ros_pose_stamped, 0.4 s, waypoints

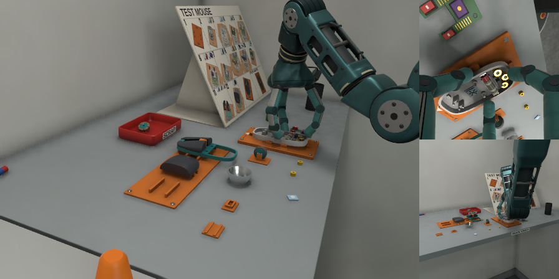R 212 -348 35, -2 28 -96, 16 95 27, 58, tips 0 -34 152, 32 19 151, -35 20 154. Base. Camera 633 317 307, -31 -87 -38, -95 30 8
pose: {position: {x: 0.2120, y: -0.3479, z: 0.0353}, orientation: {x: -0.078, y: -0.987, z: -0.138, w: 0.023}}
gripper: {position: 0.0577}
thumb: {thumb_x: 0.0000, thumb_y: -0.0342, thumb_z: 0.1522}
index: {index_x: 0.0321, index_y: 0.0185, index_z: 0.1510}
middle: {middle_x: -0.0348, middle_y: 0.0201, middle_z: 0.1539}
base: {forward: 0.0000, left: 0.0000, turn_left: 0.000}

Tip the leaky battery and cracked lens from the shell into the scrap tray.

pose: {position: {x: 0.2136, y: -0.3476, z: 0.0327}, orientation: {x: -0.073, y: -0.989, z: -0.127, w: 0.013}}
gripper: {position: 0.0428}
thumb: {thumb_x: 0.0000, thumb_y: -0.0358, thumb_z: 0.1532}
index: {index_x: 0.0319, index_y: 0.0181, index_z: 0.1509}
middle: {middle_x: -0.0297, middle_y: 0.0172, middle_z: 0.1527}
